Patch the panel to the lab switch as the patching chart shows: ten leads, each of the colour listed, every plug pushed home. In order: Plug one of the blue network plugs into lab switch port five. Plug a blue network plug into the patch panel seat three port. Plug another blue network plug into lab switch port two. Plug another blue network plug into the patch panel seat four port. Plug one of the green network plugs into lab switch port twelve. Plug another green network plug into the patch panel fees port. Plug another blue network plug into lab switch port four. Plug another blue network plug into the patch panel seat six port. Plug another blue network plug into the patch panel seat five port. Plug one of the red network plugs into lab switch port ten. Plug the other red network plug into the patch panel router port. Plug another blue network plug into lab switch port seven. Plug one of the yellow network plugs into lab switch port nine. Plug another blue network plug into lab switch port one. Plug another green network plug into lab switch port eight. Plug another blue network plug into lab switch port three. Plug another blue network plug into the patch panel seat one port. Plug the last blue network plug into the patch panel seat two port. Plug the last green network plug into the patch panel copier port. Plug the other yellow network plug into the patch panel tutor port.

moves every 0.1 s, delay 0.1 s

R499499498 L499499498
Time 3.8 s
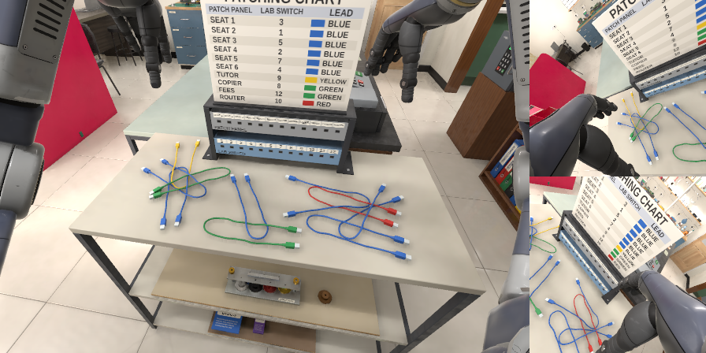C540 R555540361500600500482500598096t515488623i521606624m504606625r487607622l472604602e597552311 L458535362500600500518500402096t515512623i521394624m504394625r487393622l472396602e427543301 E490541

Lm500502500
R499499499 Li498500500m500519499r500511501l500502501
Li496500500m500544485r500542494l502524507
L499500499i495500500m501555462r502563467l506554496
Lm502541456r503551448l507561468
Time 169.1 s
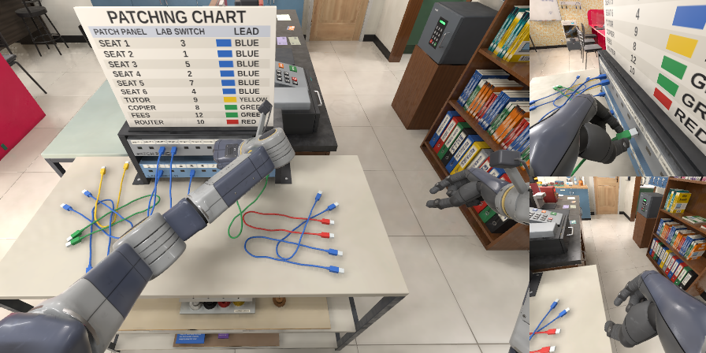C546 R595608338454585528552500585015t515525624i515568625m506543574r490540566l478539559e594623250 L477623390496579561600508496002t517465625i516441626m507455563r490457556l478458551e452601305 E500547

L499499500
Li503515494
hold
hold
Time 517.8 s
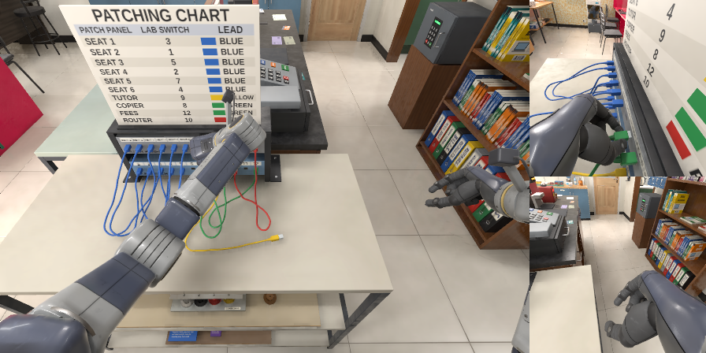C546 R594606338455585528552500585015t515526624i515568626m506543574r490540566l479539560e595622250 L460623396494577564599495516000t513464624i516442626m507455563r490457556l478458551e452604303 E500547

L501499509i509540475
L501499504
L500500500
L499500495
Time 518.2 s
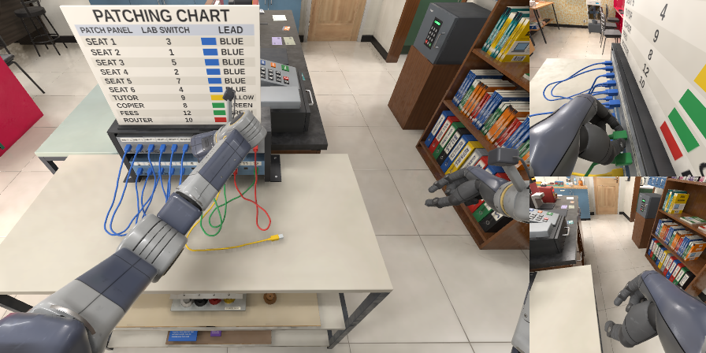C546 R594606339455585528552500585015t515526624i515568626m506543574r490540566l479539560e595622251 L460623398494577564598495517000t512463623i516441626m507455563r490457556l478458551e453602305 E500547

L499500495
hold
L499499497
hold
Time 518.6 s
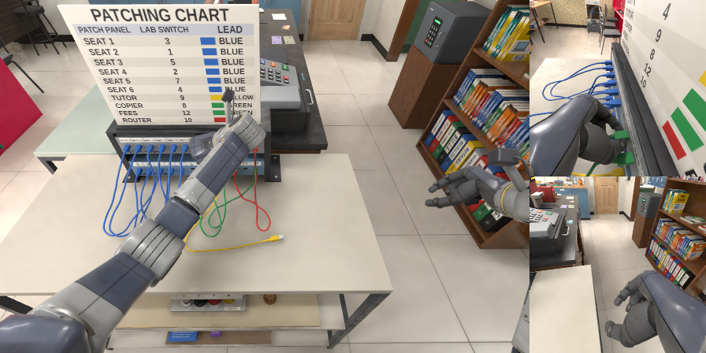C546 R594607338455585528552500585015t515526624i515568626m506543574r490540566l479539560e595622250 L460623396494576564599494516000t514463624i516441626m507455563r490457556l478458551e452604302 E500547

hold
Lt506471486i506532483
Lt502490497i502512496
Lt500501500i500499500
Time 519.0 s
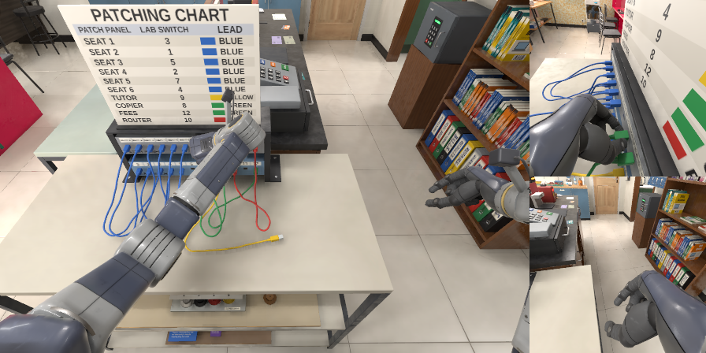C546 R594607338455585528552500585015t515526624i515568626m506543574r490540566l479539560e595622250 L460623396494576564599494516000t514464624i516442626m507455563r490457556l478458551e452604302 E500547

Lt500502500i499498500
Lt500502500i499497500
Lt500503500i499496500
Lt501507500i500494499m500501505r500500503l501502502
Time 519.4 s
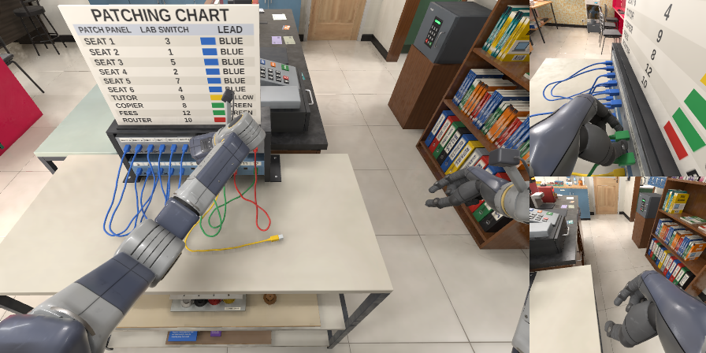C546 R594607338455585528552500585015t515526624i515568626m506543574r490540566l479539560e595622250 L460623396494576564599494516005t514466624i516439626m507455563r490457556l478458551e452604303 E500547

Lt501508500i500496499m500501504r500501504l500501503
Lt501507500m500501507r500503505l500501504
Lt501506500r500502506l500501503
Lt500506501m499499504l501503504
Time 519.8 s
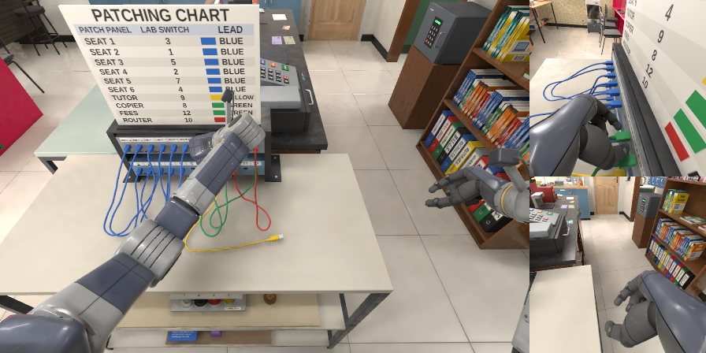C546 R594607338455585528552500585015t515526624i515568626m506543574r490540566l479539560e595622250 L460623396494576564599494516011t515471624i516434625m507456568r490459560l478459554e452604303 E500547

Lm499499503r500499503l501502503
L501499499m500500502r500500502l501501503
L501496497m500500502
L500492493t499505501m500500502
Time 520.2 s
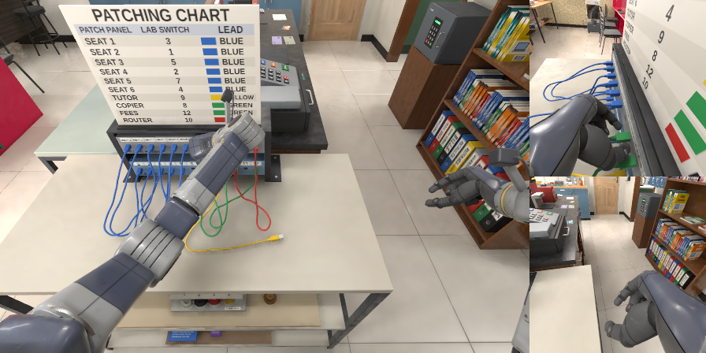C546 R594607338455585528552500585015t515526624i515568626m506543574r490540566l479539560e595622250 L460623396494576564599494516013t516472624i516433625m506456572r490460565l479462558e452604303 E500547

L500484486500502500500t499504501l500499501
L500477481500504500500t499501500
L499474477501508501500t500492499i500505499m500500499r500500499l500499499
L500477476501512501500t501489498i501508498m500500498r500500498e483511490
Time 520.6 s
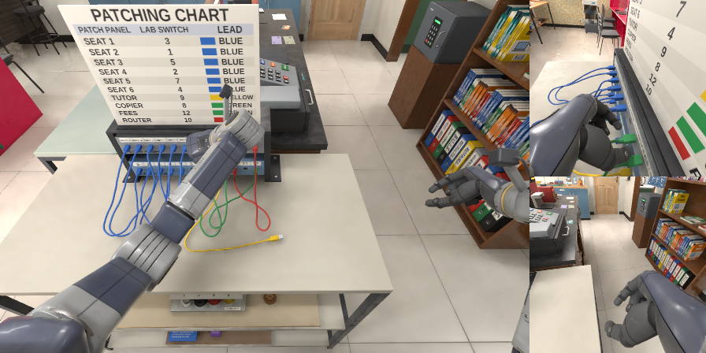C546 R594607338454585528552500585015t515526624i515568626m506543574r490540566l479539560e595622250 L460616391496576565599494513016t515476625i516433625m506456574r490460566l479461559e449606301 E500547

L503486477501515500500t500493499i500505499
L508495478501517500500t500502500i500497501m500500501r500500501l500500501
L512502478501518501500t499507501i499493502
L513504479501518501500i499494501m500500502
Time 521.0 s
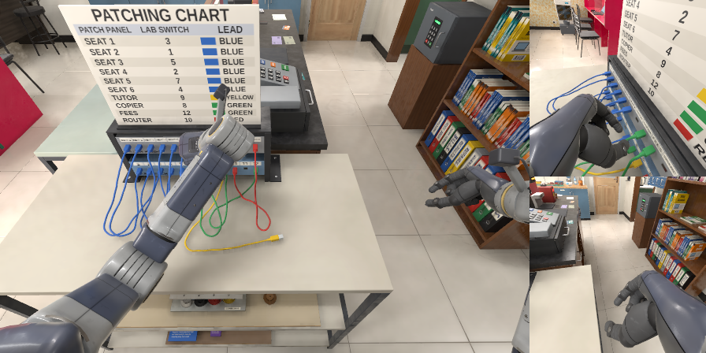C546 R594606338454585528552500585015t515526624i515568626m506543574r490540566l479539560e595622250 L463610381510575565599495491006t515468623i516438624m506456572r490460564l479461558e443613295 E500547

L513506479501518500500r500500501
L513507479501518500500
L513507479501519500500i500499500
L513507480501519500500e491514474
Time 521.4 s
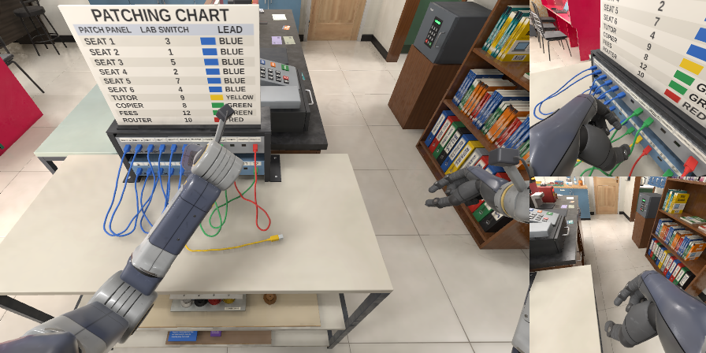C546 R594607338454585528552500585015t515526624i515568626m506543574r490540566l479539560e595622250 L470612372527575561593496464015t515474624i515433625m506456574r490460566l479461559e439621284 E500547

L513507480502518500500e492513473
L513508479502518500500
L513508479501519499500
L514508479501519499500
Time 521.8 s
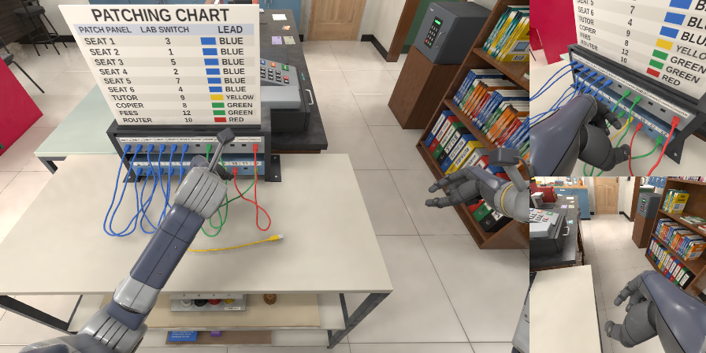C546 R594607338454585528552500585015t515526624i515568626m506543574r490540566l479539560e595622250 L477616363543573553579498439015t515474624i515432625m506456574r490460566l479461559e436627271 E500547

L514507480501518500500
L514506480501518500500
L514506480501519499500
L514507479501519499500
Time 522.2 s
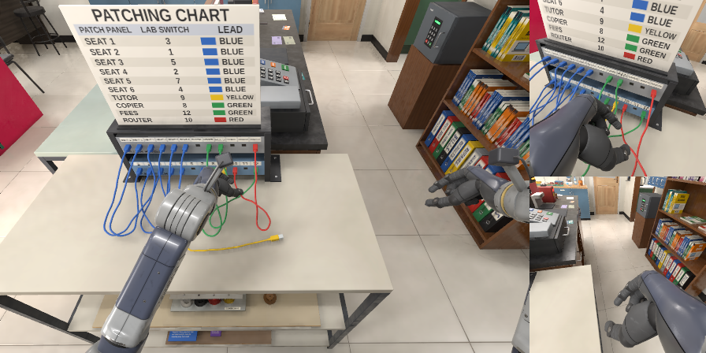C546 R594606338455585528552500585015t515526624i515568626m506543574r490540566l479539560e595622250 L484619354556573540559499419015t515474624i515432625m506456574r490460566l479461559e437631259 E500547

L514507480501518499500
L514507481501517499500
L512511484501515499500
L509515488501512500500
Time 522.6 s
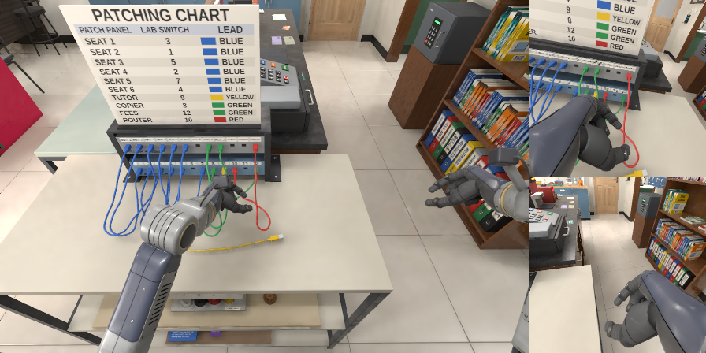C546 R594606338455585528552500585015t515526624i515568626m506543574r490540566l479539560e595622250 L491622345566571524535499406015t515474624i515432625m506456574r490460566l479461559e441633249 E500547

L506520493500507500500
L504523497
L503525499
L503526499
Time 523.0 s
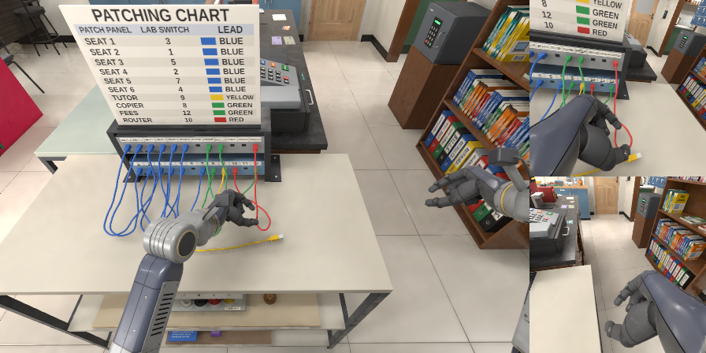C546 R594607338455585528552500585015t515526624i515568626m506543574r490540566l479539560e595622250 L495630342569571516523499403015t515474624i515432625m506456574r490460566l479461559e447634241 E500547

L503527499
L502527500
L502527500
L502526501501500500500
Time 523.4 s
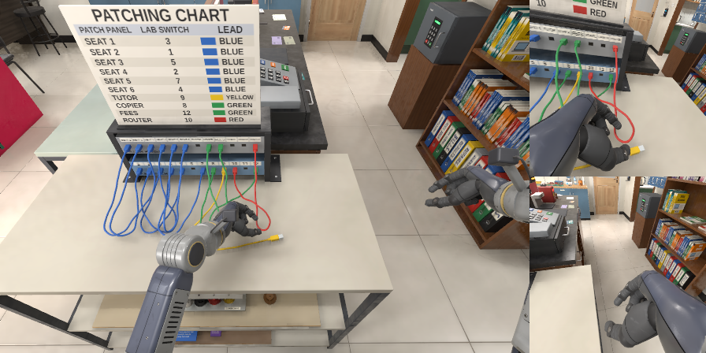C546 R594607338455585528552500585015t515526624i515568626m506543574r490540566l479539560e595622250 L496642342569571516523499403015t515474624i515432625m506456574r490460566l479461559e451633235 E500547

L503525501
L502522500
L501516499
L500510499
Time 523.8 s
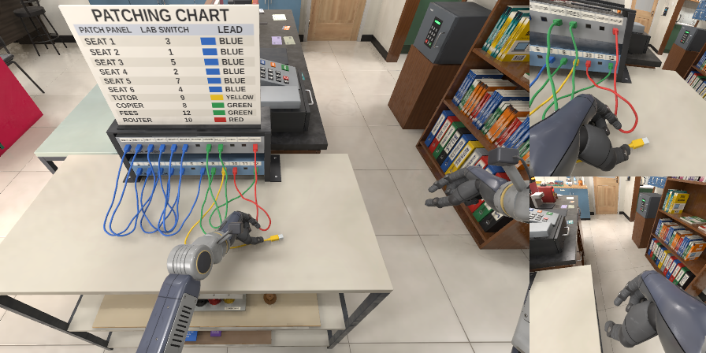C546 R594607338455585528552500585015t515526624i515568626m506543574r490540566l479539560e595622250 L498653343569571516523500403015t515474624i515432625m506456574r490460566l479461559e454633232 E500547

L500505499
hold
hold
hold
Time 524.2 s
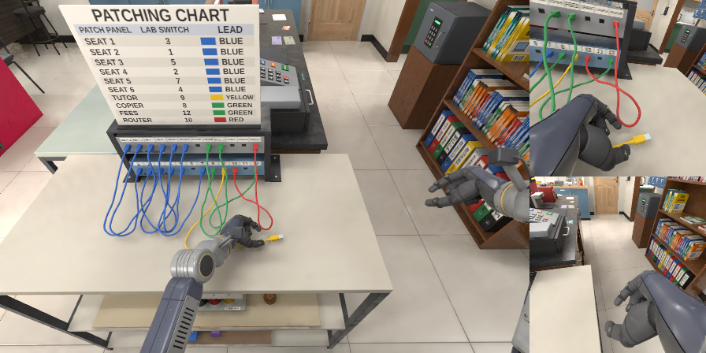C546 R594607338455585528552500585015t515526624i515568626m506543574r490540566l479539560e595622250 L498656343569571516523500403015t515474624i515432625m506456574r490460566l479461559e454633232 E500547

L504501499
L510503500t501499500
L517507501t501500500
L521510502
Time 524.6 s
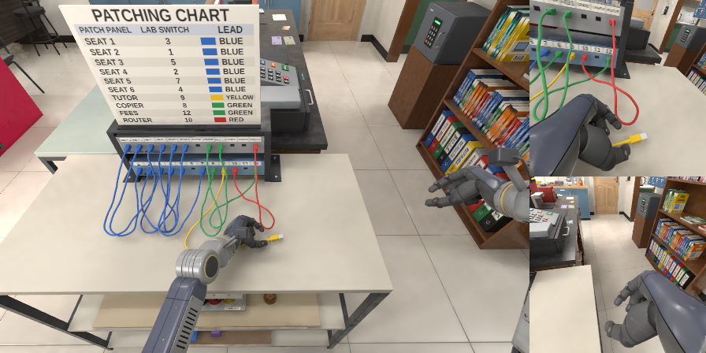C546 R594607338455585528552500585015t515526624i515568626m506543574r490540566l479539560e595622250 L501658343569571517523500403015t515474624i515432625m506456574r490460566l479461559e453633233 E500547

L516512502500499499500t500495499i500504499m500500499r500500499
L510512501t500497500i500502500m500501500r500499500
L505509500500500500500t500496500i500503500m500501500r500499500
L501507499t500498501i500502501m500500501r500500501
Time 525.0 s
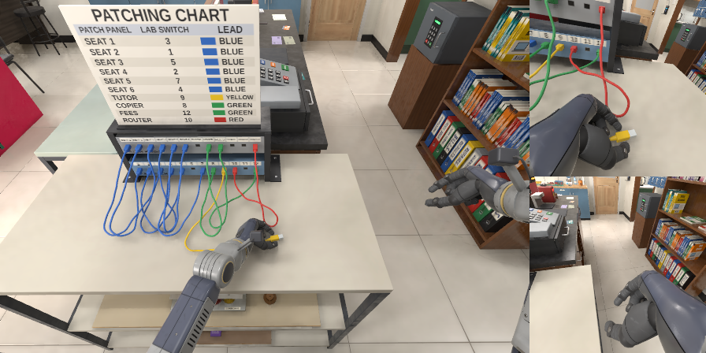C546 R594607338455585528552500585015t515526624i515568626m506543574r490540566l479539560e595622250 L508663344569571517524500403010t515471624i515434625m506457574r490460566l479461559e450633236 E500547

L500504499t499497500i500503500
Lt499496500i500504500
Lt498495500i500505500
hold
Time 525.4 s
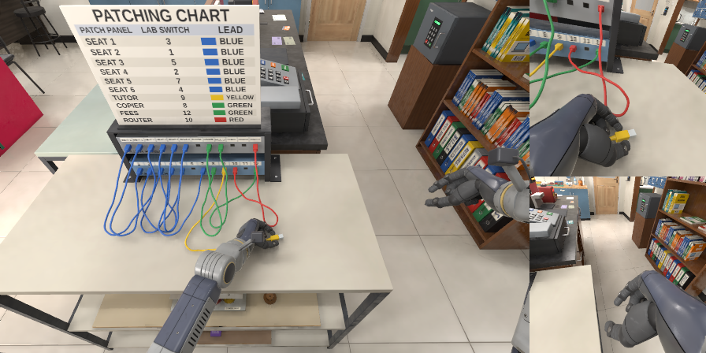C546 R594607339455585528552500585015t515526624i515568626m506543574r490540566l479539560e595622251 L508663345569570517524500403006t517468624i516437625m506457575r490460567l479461559e449634237 E500547

Lt498495500i500505500
Lt498494500i500506500
L500503498t499492498i501508498m500500499r500500499
L500502498t500480492i503520492m500500497r500500497l500500498
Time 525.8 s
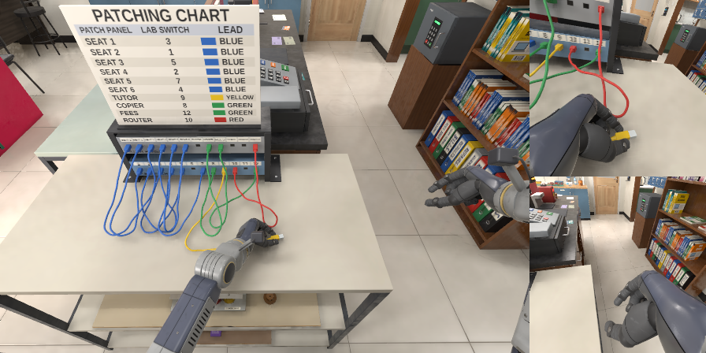C546 R594607339455585528552500585015t515526624i515568626m506543574r490540566l479539560e595622251 L508663345569570518524501403002t517465626i516440627m506457575r490460567l479461559e449634237 E500547

L500498498t502469487i506531486l501500497
L499493498t502468486i506532485m500500497r500500497
L499489499t502472488i506528487m500500497r500500497l501499498
L499488499t501480493i504521492m500500497r500500497l501500498
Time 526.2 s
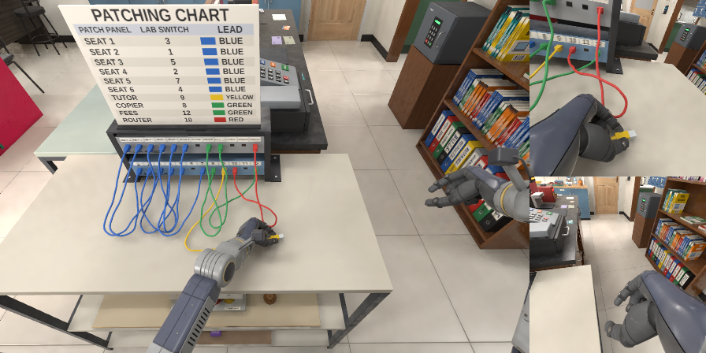C546 R594607338454585528552500585015t515526624i515568626m506543574r490540566l479539560e595622250 L508661344569571517524500403000t516464625i516441626m506456571r490460563l479460557e449634237 E500547

L499492499t500484494i503517494m500500497r500500497l500500498
Lm500500497r500500497l500500498
Lm500500497l500500498
Lm500500497r500499497l500499498
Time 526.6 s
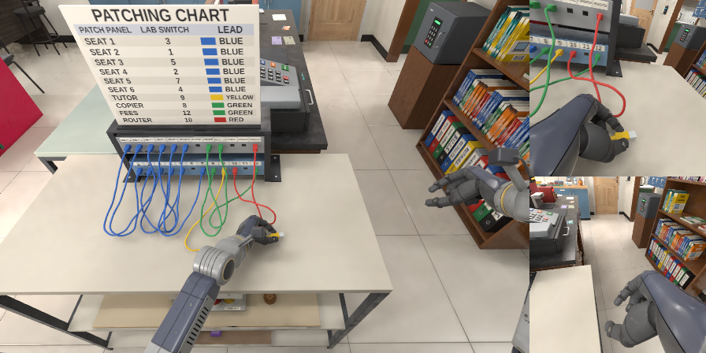C546 R594606338455585528552500585015t515526624i515568626m506543574r490540566l479539560e595622250 L508659344569571517524500403001t515464625i516441626m506456567r490460560l479460554e449634237 E500547

L499498499
L499493499500499500500t501483495m500500497l500499498
L498486499500498500500m500499498r499499499
L496475498500496500500
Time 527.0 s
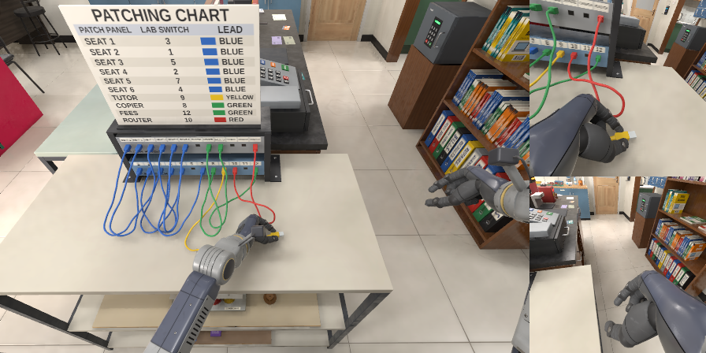C546 R594607338455585528552500585015t515526624i515568626m506543574r490540566l479539560e595622250 L508657344568571517525500403001t515465625i516441626m507456564r490459557l479459552e449634237 E500547

L494466496500494500500
L492460495500492500500m500500499r500499499l500499500
L490459496500490501500t501482493i503518493
L487461501500488501500t502479492i504521492r500498499e484500523
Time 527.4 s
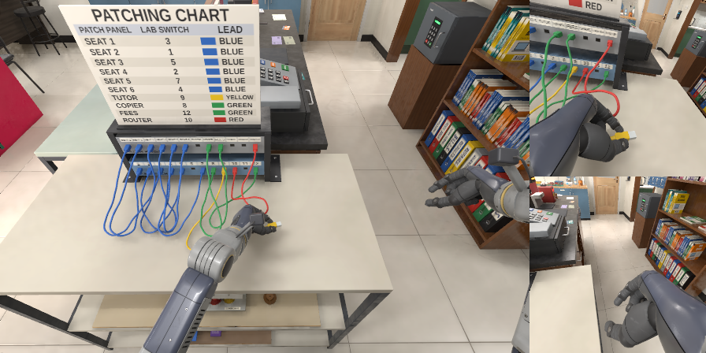C546 R594607338454585528552500585015t515526624i515568626m506543574r490540566l479539560e595622250 L505642343566571524535500406001t515464625i516441626m507455563r490458556l478458551e448634238 E500547

L484465506499487500500t502476490i504524490
L479472512499485501500t502474489i503527488
L477477515499483501500t504472488i501529486
L474479518499482501500t506470486i503532484
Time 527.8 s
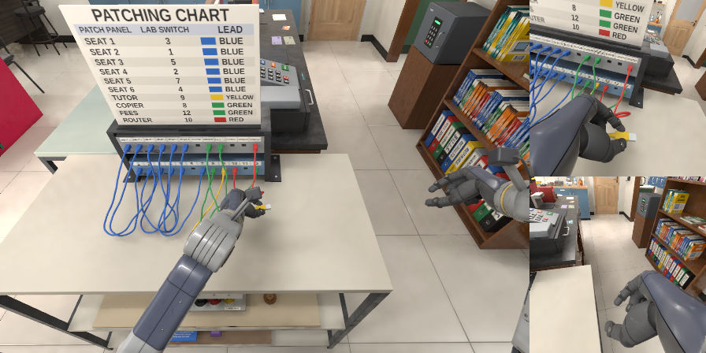C546 R594606338455585528552500585015t515526624i515568626m506543574r490540566l479539560e595622250 L497628347558572537554500416000t512463624i518441627m507455563r490457556l478458551e441633250 E500547

L474480519499482501500
L474483519499481501500t506473489i504529487
L474486520499481500500t505481493i503521492m500499500l500500499
L473489520499482500500t505485495i502517494e496488530
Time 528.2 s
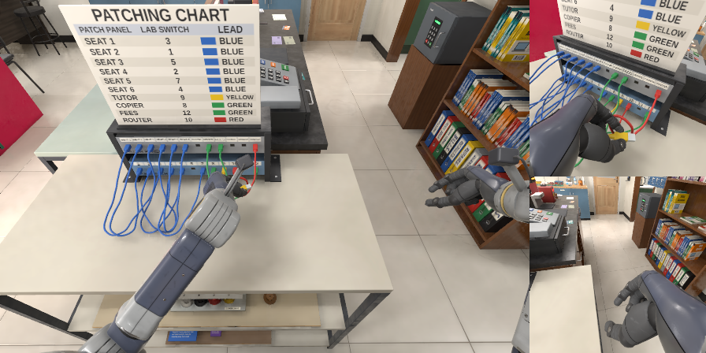C546 R594606338455585528552500585015t515526624i515568626m506543574r490540566l479539560e595622250 L486620356545573551576499435000t511463624i516441626m507455562r490457556l478458551e437629266 E500547

L471491520499482501500
L470493521499481501500
L470495522499481501500
L470497522499481501500
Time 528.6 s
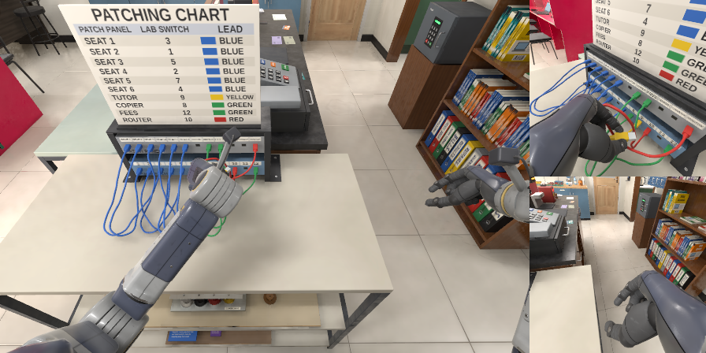C546 R594606338455585528552500585015t515526624i515568626m506543574r490540566l479539560e595622250 L472617366529574560591499459001t513464625i515441626m507455562r490456556l478458550e436624278 E500547

L470498522499482500500
L470497522499482500500
L471497522500482500500e502483522
L475501523500483500500e503483522
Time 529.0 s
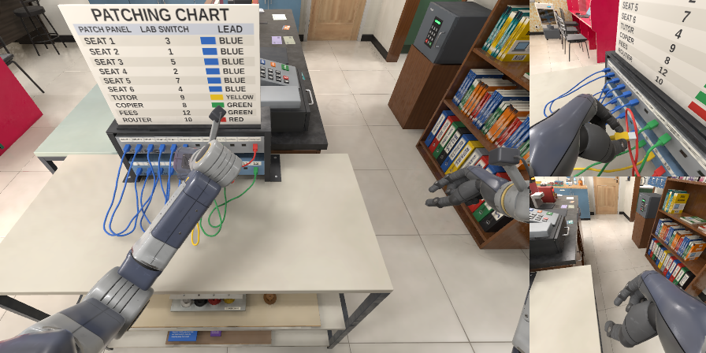C546 R594606338455585528552500585015t515526624i515568626m506543574r490540566l479539560e595622250 L459616377511576565599498485001t513464625i515441626m507455562r490456556l478458550e437618287 E500547

L480506523499485500500e507484520
L488511522499489500500e509486517
L495513520500493500500t503480493i503520492l501500501
L498511515500496500500t504478492i504523491
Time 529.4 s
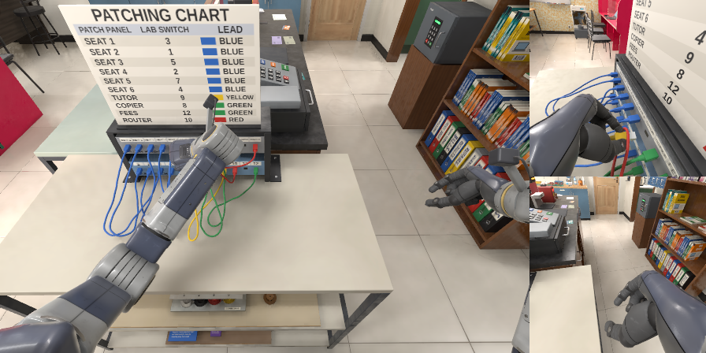C546 R594607338455585528552500585015t515526624i515568626m506543574r490540566l479539560e595622250 L451620387498576564600498505001t513464625i515441626m507455562r490456556l478458550e439612295 E500547

L498506510500498500500t504475490i505525489
L499502504t504477491i504523490
L499500500t503484495i500517494
hold
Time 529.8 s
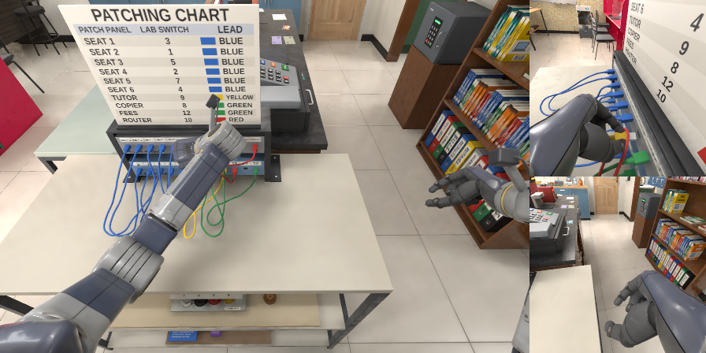C546 R594607338455585528552500585015t515526624i515568626m506543574r490540566l479539560e595622250 L451622391496576564600498508001t513464625i517441626m507454562r490456556l478458551e442609298 E500547

hold
Li503517494
hold
hold
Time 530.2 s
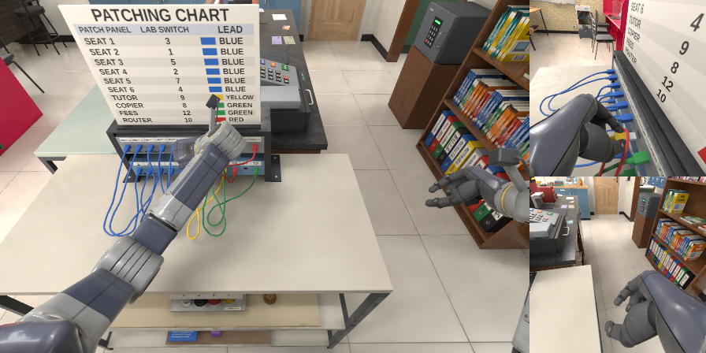C546 R594607338455585528552500585015t515526624i515568626m506543574r490540566l479539560e595622250 L451622391496576565600498508002t513465625i516441626m507454562r490456556l478458551e442609298 E500547

L500499498503496498500
L500499498505493496500
L500499500503495497500
L500499503
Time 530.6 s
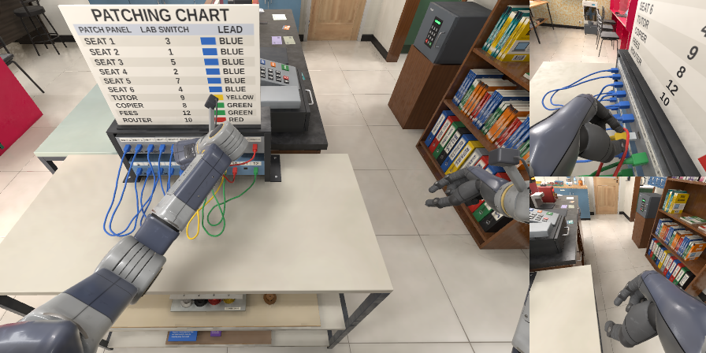C546 R594607338455585528552500585015t515526624i515568626m506543574r490540566l479539560e595622250 L451622391494574567599495514002t513465625i516441626m507454562r490456556l478458551e443610298 E500547

hold
hold
hold
hold
L499498500496497500500
